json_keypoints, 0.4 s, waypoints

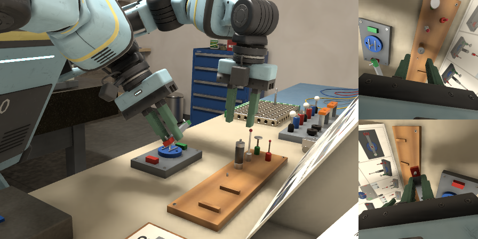R 498 5 105, 57 3 -82, -82 3 -57, 15. L 614 112 129, -6 0 -100, 97 -25 -5, 36. Camera 696 -588 310, -29 92 -26, 95 31 4
{"right": {"points": [430.0, 1.6, 203.7, 512.6, 5.0, 115.0, 483.8, 5.9, 95.1]}, "left": {"points": [621.0, 111.4, 248.8, 641.4, 104.8, 127.5, 587.3, 119.0, 130.5]}}

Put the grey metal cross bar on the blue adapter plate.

{"right": {"points": [437.2, 61.0, 208.3, 467.5, 58.2, 91.8, 447.8, 62.4, 88.4]}, "left": {"points": [620.9, 117.3, 247.8, 647.9, 109.6, 127.9, 594.2, 125.3, 127.8]}}
